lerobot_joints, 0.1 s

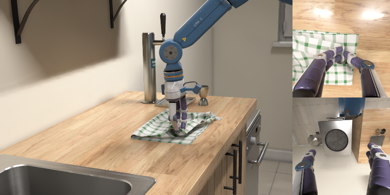R joints 165 1 84 -1 -79 -90, 533 -234 1334, 0 0 -100, 0 100 0, 126, tips 0 -75 146, 12 74 147, -12 74 147. L joints 125 51 73 -36 -51 -109, 493 562 954, -7 -4 -100, 0 100 -4, 1, tips 0 13 146, 12 -4 148, -12 -6 147. Torso joints 838. Camera 76 1709 1340, 40 -88 -23, -91 -41 -4
{"right_j1.pos": 164.5, "right_j2.pos": 1.3, "right_j3.pos": 84.4, "right_j4.pos": -1.3, "right_j5.pos": -79.1, "right_j6.pos": -90.3, "right_grip.pos": 100, "right_thumb_x.pos": 0.0, "right_thumb_y.pos": -74.9, "right_thumb_z.pos": 145.6, "right_index_x.pos": 11.5, "right_index_y.pos": 73.6, "right_index_z.pos": 146.7, "right_middle_x.pos": -11.5, "right_middle_y.pos": 73.6, "right_middle_z.pos": 146.7, "left_j1.pos": 125.3, "left_j2.pos": 51.1, "left_j3.pos": 72.7, "left_j4.pos": -35.7, "left_j5.pos": -51.3, "left_j6.pos": -109.4, "left_grip.pos": 1, "left_thumb_x.pos": 0.0, "left_thumb_y.pos": 12.8, "left_thumb_z.pos": 146.1, "left_index_x.pos": 11.5, "left_index_y.pos": -4.1, "left_index_z.pos": 148.3, "left_middle_x.pos": -11.5, "left_middle_y.pos": -5.9, "left_middle_z.pos": 147.0, "t1.pos": 838.4}

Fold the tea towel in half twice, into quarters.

{"right_j1.pos": 164.4, "right_j2.pos": 1.3, "right_j3.pos": 84.3, "right_j4.pos": -1.3, "right_j5.pos": -79.2, "right_j6.pos": -90.3, "right_grip.pos": 100, "right_thumb_x.pos": 0.0, "right_thumb_y.pos": -74.9, "right_thumb_z.pos": 145.6, "right_index_x.pos": 11.5, "right_index_y.pos": 73.6, "right_index_z.pos": 146.8, "right_middle_x.pos": -11.5, "right_middle_y.pos": 73.6, "right_middle_z.pos": 146.8, "left_j1.pos": 125.3, "left_j2.pos": 51.2, "left_j3.pos": 72.9, "left_j4.pos": -35.9, "left_j5.pos": -51.0, "left_j6.pos": -109.2, "left_grip.pos": 0, "left_thumb_x.pos": 0.0, "left_thumb_y.pos": 2.6, "left_thumb_z.pos": 141.9, "left_index_x.pos": 11.5, "left_index_y.pos": 5.8, "left_index_z.pos": 144.1, "left_middle_x.pos": -11.5, "left_middle_y.pos": 1.4, "left_middle_z.pos": 144.0, "t1.pos": 838.4}
